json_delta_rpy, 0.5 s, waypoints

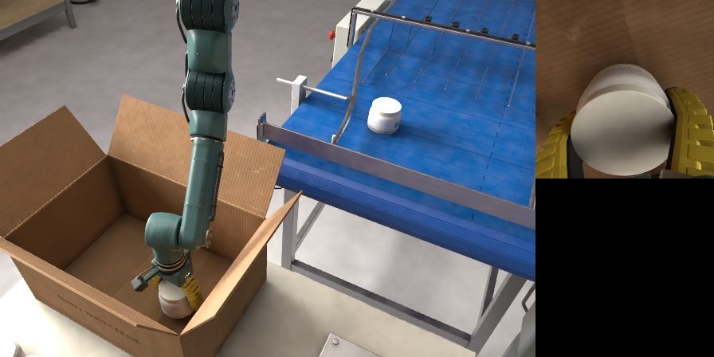R 195 5 62, 0 0 -100, -1 -100 0, 80. Base. Camera 628 491 1010, -64 -36 -68, -50 87 0

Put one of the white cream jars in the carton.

{"arm": {"position": {"x": 0.0, "y": 0.0, "z": -5.8}, "grip": 0.77}}
